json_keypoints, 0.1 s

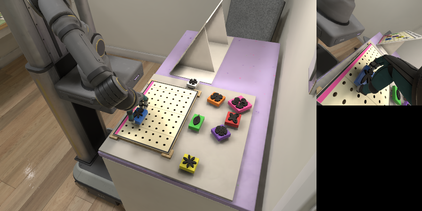R 335 -150 59, 0 0 -100, 1 100 0, 53, tips 13 6 105, 17 71 105, 3 72 106. Camera 645 -577 608, -34 62 -70, 91 41 -7
{"arm": {"points": [334.8, -150.0, 179.2, 334.5, -186.6, 59.3, 335.3, -113.9, 59.1], "thumb": [12.6, 6.2, 104.6], "index": [17.2, 71.3, 105.2], "middle": [3.4, 71.8, 105.5]}}

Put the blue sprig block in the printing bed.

{"arm": {"points": [334.8, -149.6, 175.3, 334.4, -178.9, 55.4, 335.1, -121.1, 55.2], "thumb": [13.7, 26.5, 102.5], "index": [17.3, 58.3, 104.2], "middle": [3.6, 64.3, 104.6]}}
